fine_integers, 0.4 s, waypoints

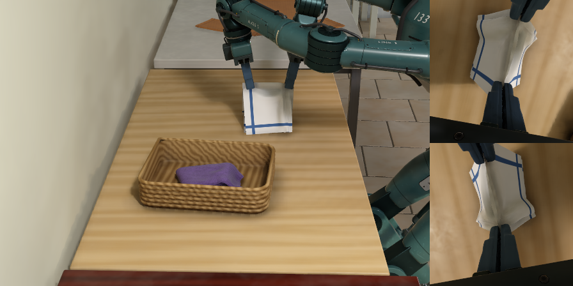R 424 23 119, 21 1 -98, 6 -100 0, 2. L 524 28 120, -21 -1 -98, -6 100 0, 2. Base. Camera 507 1676 758, 6 -90 -44, -100 -6 -2
42386,2292,11941,-31208,-1000,-3251,200,52439,2759,11979,903,-29278,24,193,0,0,0

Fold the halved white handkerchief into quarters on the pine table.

42020,2006,14232,-31214,-987,-3243,0,52076,2433,14221,888,-29282,7,54,5,19,0
